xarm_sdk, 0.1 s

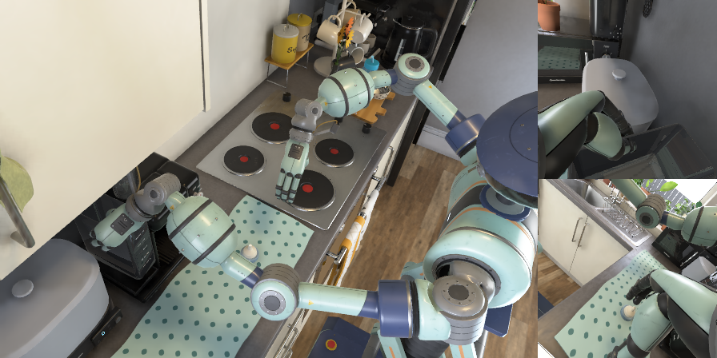R 514 -14 1103, 0 0 -100, -18 98 0, 83, tips 15 -2 124, 21 96 126, 4 96 126, -13 96 122. L 807 408 1163, 65 -15 -74, -1 -98 19, 0, tips 15 -40 124, 21 -52 124, 7 -53 125, -12 -53 122. Camera 218 770 1985, 30 -63 -72, -86 -50 7
right.set_servo_cartesian([514.0, -13.9, 1103.1, 180.0, -0.3, -169.8])
right.set_gripper_position(732)
right.move_thumb(14.7, -2.1, 124.4)
right.move_index(20.9, 95.5, 125.5)
right.move_middle(4.0, 95.7, 125.5)
right.move_ring(-12.9, 95.9, 121.9)
left.set_servo_cartesian([807.5, 408.3, 1162.8, 165.7, -40.1, 8.7])
left.set_gripper_position(0)
left.move_thumb(14.9, -40.4, 124.3)
left.move_index(20.6, -51.8, 124.4)
left.move_middle(6.6, -53.0, 124.8)
left.move_ring(-12.5, -53.3, 122.4)

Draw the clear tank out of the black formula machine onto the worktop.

right.set_servo_cartesian([513.2, -14.4, 1103.2, 180.0, -0.3, -169.8])
right.set_gripper_position(736)
right.move_thumb(14.8, -2.0, 124.4)
right.move_index(20.9, 95.7, 125.5)
right.move_middle(4.0, 95.8, 125.6)
right.move_ring(-12.9, 96.1, 121.9)
left.set_servo_cartesian([771.8, 409.9, 1167.4, 164.0, -39.9, 9.8])
left.move_thumb(21.5, -81.6, 98.6)
left.move_index(19.3, -29.9, 112.3)
left.move_middle(5.0, -40.7, 118.1)
left.move_ring(-11.1, -44.2, 118.3)
